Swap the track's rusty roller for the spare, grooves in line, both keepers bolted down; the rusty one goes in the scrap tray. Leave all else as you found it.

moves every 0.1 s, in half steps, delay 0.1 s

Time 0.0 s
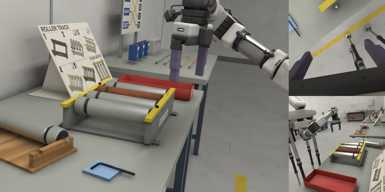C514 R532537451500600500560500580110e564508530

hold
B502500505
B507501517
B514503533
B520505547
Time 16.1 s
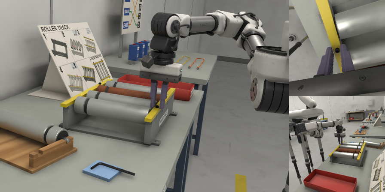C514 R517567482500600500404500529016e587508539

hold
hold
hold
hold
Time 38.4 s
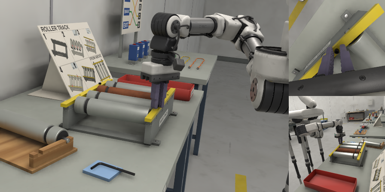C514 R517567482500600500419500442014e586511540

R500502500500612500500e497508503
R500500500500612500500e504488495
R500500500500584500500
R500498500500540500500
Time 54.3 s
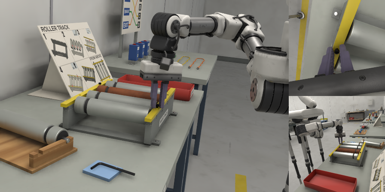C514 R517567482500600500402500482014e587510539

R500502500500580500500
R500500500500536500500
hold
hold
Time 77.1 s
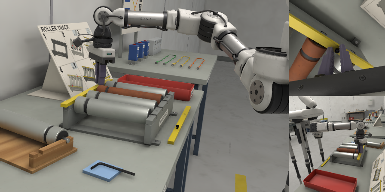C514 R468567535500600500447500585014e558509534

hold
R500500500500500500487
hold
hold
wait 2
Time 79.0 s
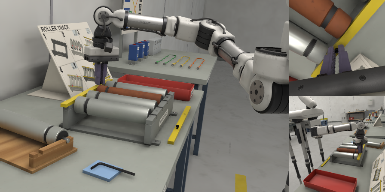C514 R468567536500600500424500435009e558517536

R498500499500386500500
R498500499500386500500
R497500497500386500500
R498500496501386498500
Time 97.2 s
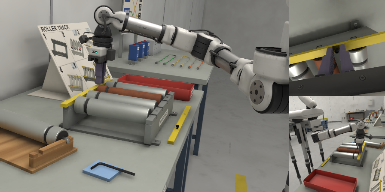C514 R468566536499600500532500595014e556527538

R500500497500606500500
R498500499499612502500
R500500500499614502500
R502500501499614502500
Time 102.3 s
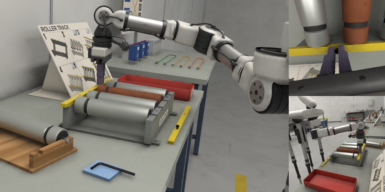C514 R468567536500600500500500400009e558521537

R497500497500386500500
R498500496500386500500
R498500496500386500500
R498500496500386500500
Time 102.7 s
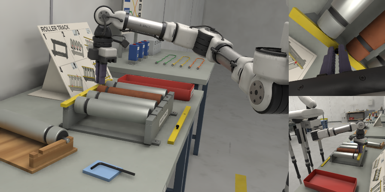C514 R468567536500600500574501433009e557523538

R498500496501386498500
R500498494500386497500
R500498494500386497500
R500498494498386499500
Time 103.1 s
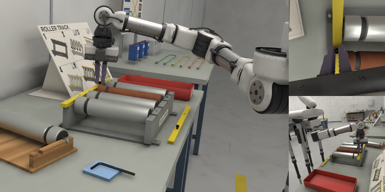C514 R468567536500600501599500510009e557525538

R500498494498386499500e501490498
R500498494500386497500
R501498496501388498500
R501498496498424499500
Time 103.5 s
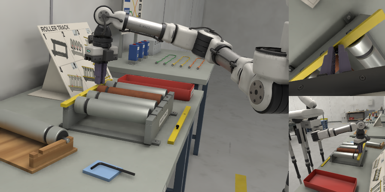C514 R468567536500600500559500581009e557525538

R501500496498468499500
hold
hold
R500500500500500500500
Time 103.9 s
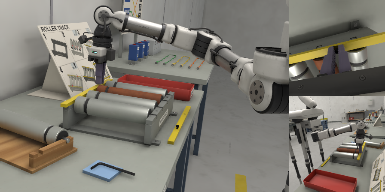C514 R468567536499600500527500596009e557525538

hold
hold
hold
R500500500500500500515
R500500500500500500505
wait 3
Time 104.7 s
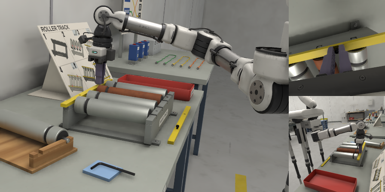C514 R468567536499600500528500596017e557525538

R501500498500530500500
R501500496500576500500
R500500497499604502500
R500500500499612502500
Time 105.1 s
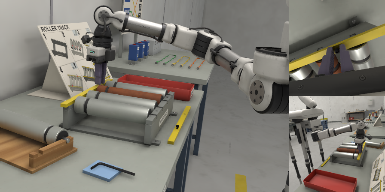C514 R468567535500600500551500586014e557525538

R500500500499614502500
R500500500499614502500
R500500500499614502500
R500500500499614502500
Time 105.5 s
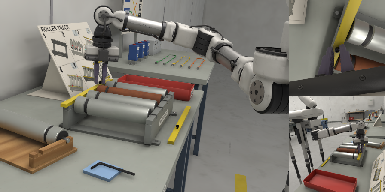C514 R468567535499600500598500520014e557523537

R500500500499612502500
R500500500500612500500
R500500500500614500500
R500498500499614502500
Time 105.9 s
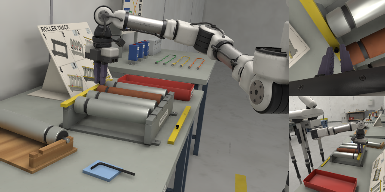C514 R468567535500600500581500441014e558520537

R500500500499614502500
R502500501499614502500
R500500500499612502500
R500500500500612500500
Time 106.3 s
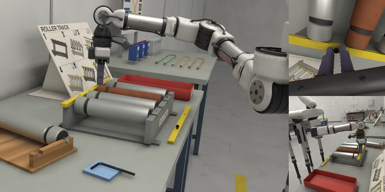C514 R468567535500600500510500400014e558517536

R500500500500614500500
R500500500499614502500
R500500500499614502500
R500500500500614500500
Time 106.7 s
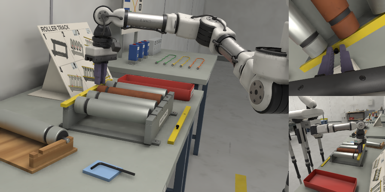C514 R468567535500600500433500426014e558513535

R500500500500612500500e500494497
R500500500499612502500e500506503
R500500500499614502500
R500500500500614500500e500500500
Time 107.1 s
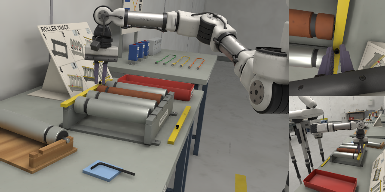C514 R468567535500600500400500500014e558511534

R500500500500614500500e500508503
R500502500499612502500
R500500500499584502500
R500498500500540500500
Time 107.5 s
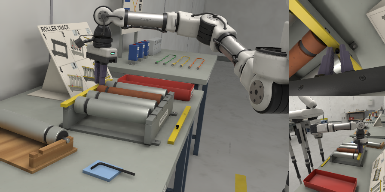C514 R468567535499600500433500574014e559511534

hold
hold
R500500500500498500486
hold
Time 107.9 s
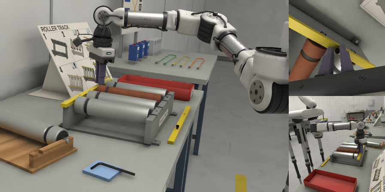C514 R468567535500600500447500585014e558510534

R500500500500500500500
hold
hold
hold
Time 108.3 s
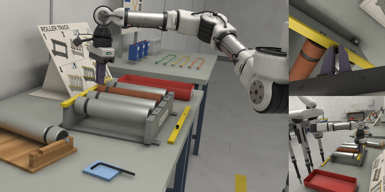C514 R468567535499600500447500585008e558510534

hold
R501500498500470500500
R501500498500426500500
R501500498501396498500
R501500498501388498500
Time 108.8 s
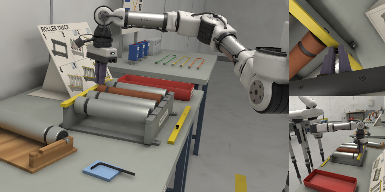C514 R468567535499600500421499562008e559511534

R501500498501386498500
R500500500501386498500
R500500500500386497500
R498500499501386498500
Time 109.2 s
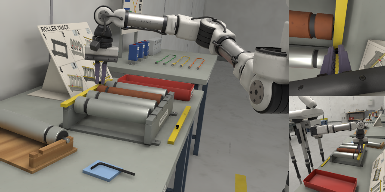C514 R468567535500600500401500483008e558515536

R498500499500386500500
R498500499500388500500
R498500499500388500500
R498500499501386498500
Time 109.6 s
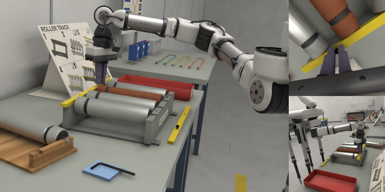C514 R468567536500600500446500416008e558518537

R498500499501386498500
R497500497500386500500
R497500497500386500500
R498500496500386500500
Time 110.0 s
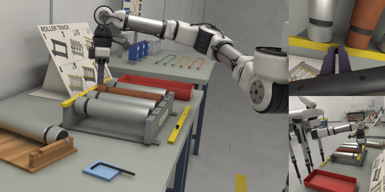C514 R468567536500600500537500407008e557522537

R498500496500386500500
R498500496500386500500
R498500496501386498500e496518502
R498500496501386498500
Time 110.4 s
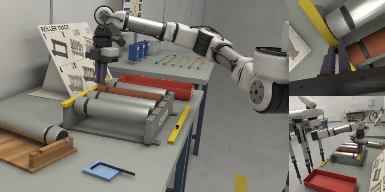C514 R468567536499600500590501456008e557523538

R498500496498386499500
R500500494498386499500
R500500494500386497500
R500500494500386497500
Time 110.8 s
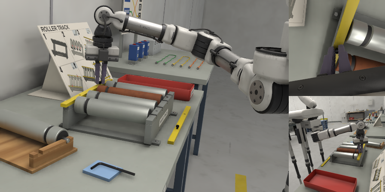C514 R468566536499600500593501537008e557526538

R500500497501386498500e501488498
R500500497500388500500
R501498496498416499500
R500496497498460499500
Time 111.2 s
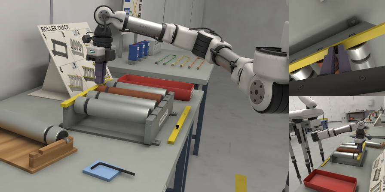C514 R468566536499600500537500593008e557525538

hold
R500496497
hold
hold
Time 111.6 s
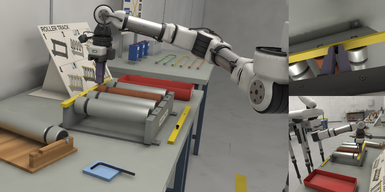C514 R468566535500600500528500596008e556525538

R500500500500500500519
R500504500
R500506500
hold
R501498498500502500500
